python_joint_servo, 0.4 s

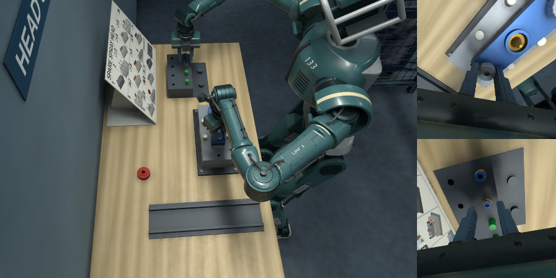R joints 89 45 -96 88 -91 83 -54, 516 -249 103, 0 0 -100, -99 -11 0, 35. L joints 86 45 -88 120 87 -90 -157, 379 147 132, 0 0 -100, -79 -61 0, 27. Torso joints 441. Base. Camera 452 875 1179, -3 -56 -83, -100 -2 5
right.servo_j([1.547, 0.790, -1.678, 1.530, -1.584, 1.443, -0.938])
right.gripper.move(0.035)
left.servo_j([1.493, 0.780, -1.540, 2.094, 1.511, -1.575, -2.742])
left.gripper.move(0.027)
torso.move(0.441)
base.move(0.000, 0.000, 0.000)

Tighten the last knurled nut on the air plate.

left.servo_j([1.491, 0.779, -1.541, 2.093, 1.509, -1.574, -2.742])
left.gripper.move(0.042)
